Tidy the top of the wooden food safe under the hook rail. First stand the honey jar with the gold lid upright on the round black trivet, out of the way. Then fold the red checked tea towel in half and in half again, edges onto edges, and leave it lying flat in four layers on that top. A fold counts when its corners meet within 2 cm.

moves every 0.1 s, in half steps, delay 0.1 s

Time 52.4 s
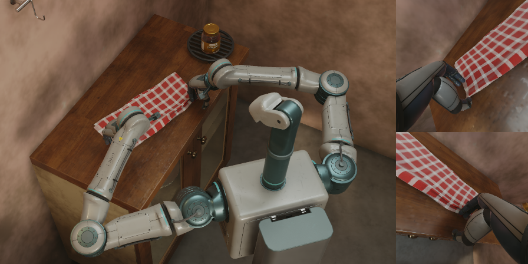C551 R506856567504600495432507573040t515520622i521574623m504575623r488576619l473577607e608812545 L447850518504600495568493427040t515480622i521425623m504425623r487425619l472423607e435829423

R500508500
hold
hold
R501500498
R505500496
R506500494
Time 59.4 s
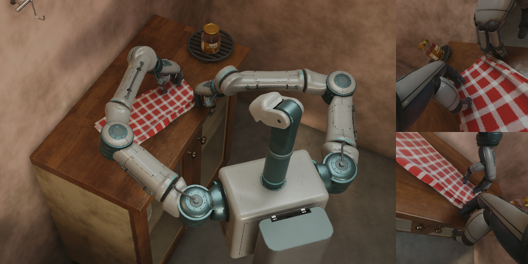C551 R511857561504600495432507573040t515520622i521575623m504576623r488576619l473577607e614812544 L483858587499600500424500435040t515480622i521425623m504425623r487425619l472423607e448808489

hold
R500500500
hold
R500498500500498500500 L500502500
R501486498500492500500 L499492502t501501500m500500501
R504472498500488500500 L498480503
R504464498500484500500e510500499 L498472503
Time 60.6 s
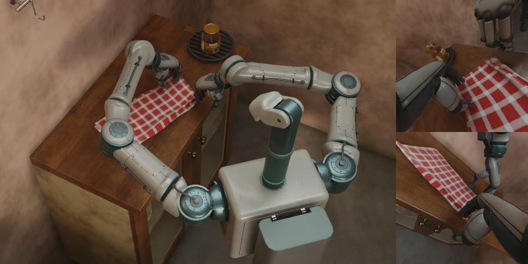C551 R512849560504600496417506555040t515520622i521575623m504576623r488576619l473577607e617812544 L481852587500600500425500434040t515480622i521425623m504425623r487425619l472423607e448806489

R485496491499472502500e491518504 L486494492
R482498491499470502500 L483494490
R480496490499470502500 L481496489
R474494489499468502500 L479496488
R469496489501468503500e469516505 L478496487
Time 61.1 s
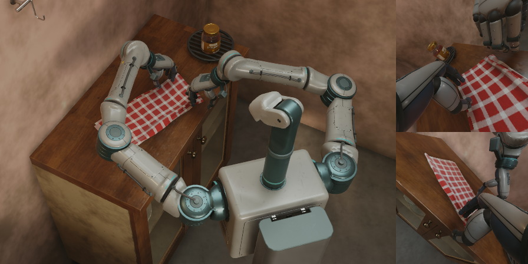C551 R508848557504600497404505529040t515520622i521575623m504576623r488576619l473577607e615816545 L477850585500600500425500434040t515480622i521425623m504425623r487425619l472423607e447806486

R468498488501468503500 L476496486
R466498487499468502500 L474496485
R463498487499468502500 L473498484
R462498486501466503500e453516500 L474498482
R462498486501466503500 L474498482e489506484
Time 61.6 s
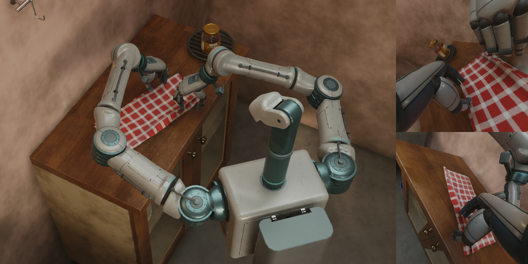C551 R498847554503600498400503498040t515520622i521575623m504576623r488576619l473577607e605819546 L470849580500600500425500434040t515480622i521425623m504425623r487425619l472423607e444806482

R463498487499468502500e450512498 L474498482
R464498490501468503500 L475498483
R467506489502470501500 L477504484
R467502492500470500500 L478502487
R467504492499470502500 L480502486
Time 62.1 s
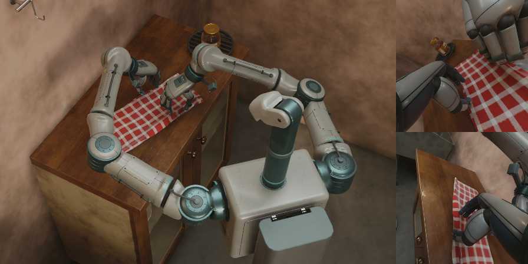C551 R488847551502600499405502468040t515520622i521575623m504576623r488576619l473577607e591822545 L463849576500600500425501434040t515480622i521425623m504425623r487425619l472423607e441807477

R469508493501472503500e452510487 L483504485
R471510494502476501500 L485504486
R471510494502476501500 L485506486
R471512494499478502500 L485506486
R474512496499480502500 L487506487
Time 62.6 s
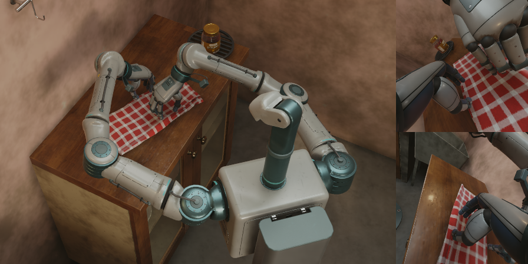C551 R480849549501600500417501445040t515520622i521575623m504576623r488576619l473577607e578823541 L459850572500600500425500434040t515480622i521425623m504425623r487425619l472423607e439808473

R475512499502482501500 L489506491
R479510499502484501500 L492506493
R489504498500490500500 L496504495
R497500498
hold
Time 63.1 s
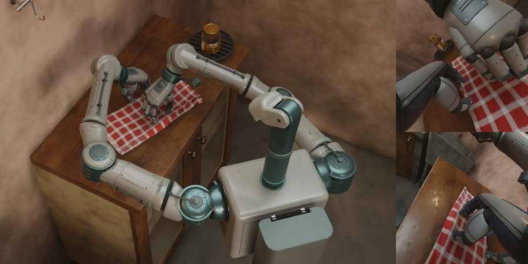C551 R475851549500600500425500434040t515520622i521575623m504576623r488576619l473577607e568822536 L456852570500600500425500434040t515480622i521425623m504425623r487425619l472423607e437808471

L500498500
hold
R499504502 L497504501
R499510502 L499510502
R500514500 L501514503e501510503
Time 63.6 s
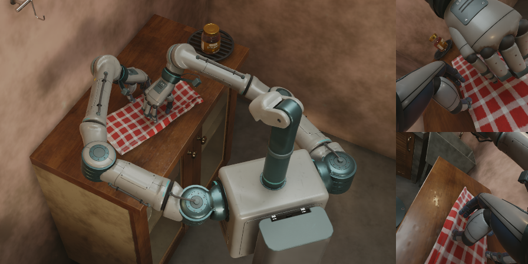C551 R475852549500600500425500434040t515520622i521575623m504576623r488576619l473577607e568822536 L456852570500600500425500434040t515480622i521425623m504425623r487425619l472423607e437808471

R501514498 L501514503
R501514498 L499514502
R501514498 L499514502
R501516498 L500516500
R500516500 L499514502
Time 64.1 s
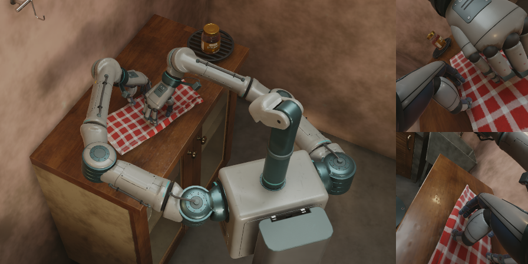C551 R475856548500600500425500434040t515520622i521575623m504576623r488576619l473577607e569825537 L456857570500600500425500434040t515480622i521425623m504425623r487425619l472423607e437811471

R502512501 L499512502
R502510501 L502510501
L502506501
hold
R500504500
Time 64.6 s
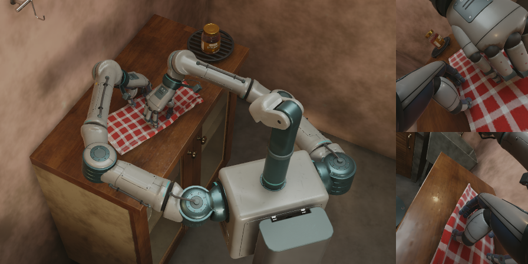C551 R475858548500600500425500434040t515520622i521575623m504575623r488576619l473577607e569826537 L456858571500600500425500434040t515480622i521425623m504425622r487425619l472423607e437811472

Lt501499500
Rm500499500 Lm500500501
Rt500505500i500493500m500494500r500495500l500495500 Lt500495500i500504500m500504500r500505500l500506500
hold
Rt500505500i500492500m500495500r500495500l500495500 Lt500495500i500504500m500505500r500505500l500506500
Rt500505500i500492499m500494500r500495500l500492500 Lt500496500i500503500m500505500r500505500l500508500
Ri500493499r500495500l500492500 Lt500496500i500503500
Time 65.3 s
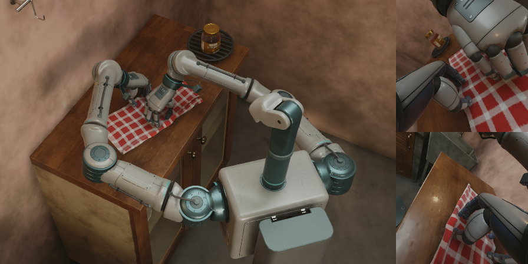C551 R475858548500600500425500434030t515524622i521568623m504570623r488571619l473572607e569826537 L456858571500600500425500434033t515476622i521429623m504428623r487429619l472429607e437811472

Rt500505500i500494499m500495500r500495500 Lt500496500i500503500m500505500r500505500l500506500
Rt500505500m500495500r500495500l500496500 Lt500496500i500503500m500505500r500504500l500504500
Rt501505500m500495500r500495500l500497500 Lt500496500i500503500r500504500l500504500
Rt501505500m500495500r500495500l500497500 Lt500495500i500503500m500505500r500504500
Rt500505500i500499500m500495500r500495500 Lt500495500i500503500m500504500r500504500l500503500
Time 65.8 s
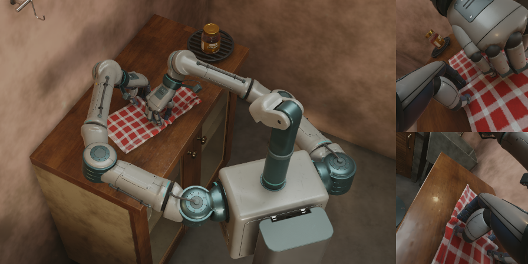C551 R475858548500600500425500434016t515530622i521559622m504562623r488563619l472563607e569826537 L456858571500600500425500434021t515471622i521433623m504436623r487436619l472438608e437811472

Rt500505500i500502501m500495500r500495500l500498500 Lt500495500i500504500m500504500r500505500l500503500
Rt500505500i500504501m500495500r500495500l500498500 Lt500495500i500504500m500504500r500505500l500503500
Rt500505500m500495500r500495500l500498500 Lt500496500i500504499m500504500r500505500l500503500
Rt500505500m500495500r500495500l500498500 Lt500496500i500504499m500504500r500505500l500503500
Rt500505500m500494500r500495500l500502500 Lt500496500m500504500r500505500l500504499
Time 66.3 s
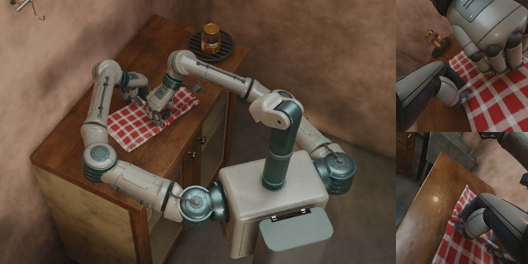C551 R475858548500600500425500434007t515537622i521562623m504555623r488555619l472559607e569826537 L456858571500600501425501434008t515464622i521439622m504442623r487444619l472443608e437811472

Rt500505500m500494500r500495500 Lt500496500i500500501m500504500r500505500l500505499
Rt501506499r500496500 Lt500495500m500505500r500505500l500505499
Rm500498499l500502500 Lt500495500m500505500r500504500l500502500
Rt501508497i500496499m501495497r500500499l500502500 L497506501t500494499i500503499m500506499l500502500
Rt502512495i500494499m501494497r500501500 Lt500493499i500504499m500501499
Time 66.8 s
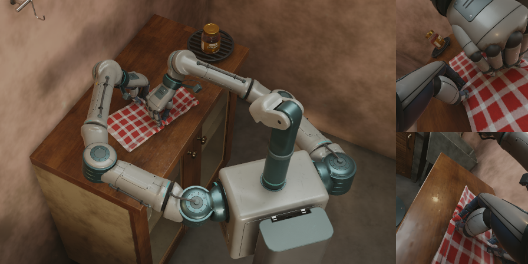C551 R475858548500600500425500434003t514539623i521563623m503551625r488549620l472562607e569826537 L456858571500600501425501434002t515461623i521440622m504446624r487451619l472449606e437811472

Rt502515494i500493499m501493497l500502500 Lt500497499
Li500499501m500501499
Rm501492497r500499500
Rt502515494i500496499 Li500501500
Rl500501500 Li500504499
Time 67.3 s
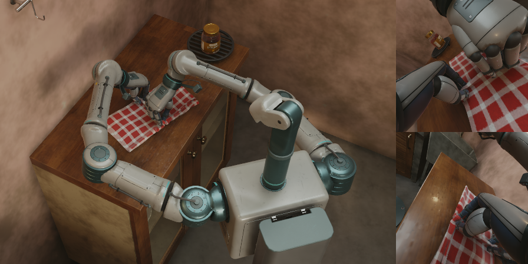C551 R475858548500600500425500434000t515540622i521558622m504551624r488550620l472564607e569826537 L456858571500600501425501434001t515460623i521441622m504446624r487452619l472450606e437811472

Rt502517493i500495499m501492496r500499500 Li500505499
R499506502t502520491i499493498m501491495
Rt502521491 Li500504499
Li500505499
L497506501
R498502499 L497504501i500505499
R498498499 L497500501t500495498i499502499m500502499
R497494501 L497494501t501488495i499505498m500504498
R499488502 L497490501t501481492i499508497m501506497
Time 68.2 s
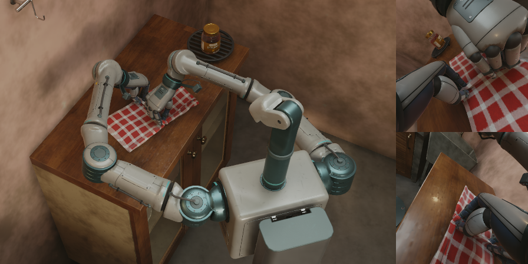C551 R475858548500600500425500434000t515541622i521557622m504552625r487549620l472565607e569826537 L456858571500600500425500434001t516461623i522445621m504446624r487452619l472450606e437811472

R500486500 L500486500t502479490i499511496m501507497
R501484498 L502484501
R500484500e498498499 L500484500
R500484500 L500484500
R500486500 L500484500
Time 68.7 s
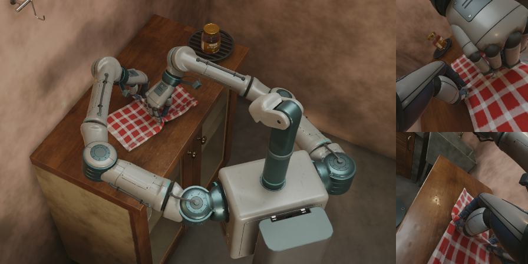C551 R475854548500600500425500434000t515541622i521557622m504552625r487549620l472565607e568824536 L456854571500600500425500434000t516459622i521444621m504447623r487452619l472450606e438810472

R500486500 L500484500
R500486500 L500486500
R500488500 L500488500
R500490500 L500490500
R500492500 L500492500
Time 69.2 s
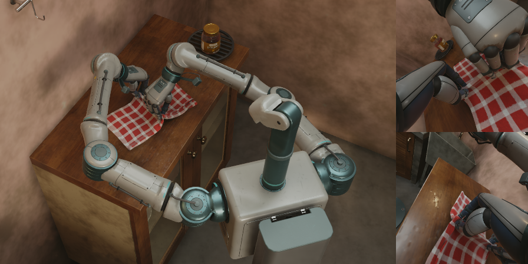C551 R475850548500600500425500434000t515541622i521557622m504552625r487549620l472565607e568822536 L456850571500600500425500434000t516459622i521444621m504447623r487452619l472450606e438809472

hold
R500498500
hold
hold
L500498500
R500492500e502492501 L500490500e501490503
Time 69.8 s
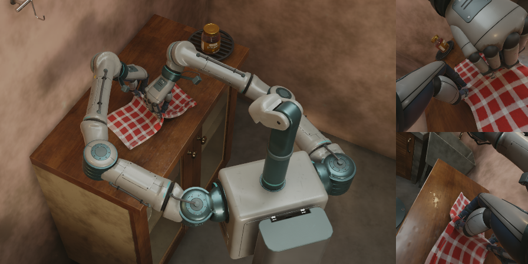C551 R475849548500600500425500434000t515541622i521557622m504552625r487549620l472565607e567821536 L456849571500600500425500434000t516459622i521444621m504447623r487452619l472450606e438808472

R500476500e502476501 L500476500e501474503
R500460500e502462501 L500460500e502462501
R501450498e500456500 L500450500e502458501
R501452498e500456500 L500452500e502458501
R500460500e502462501 L500462500e500462500
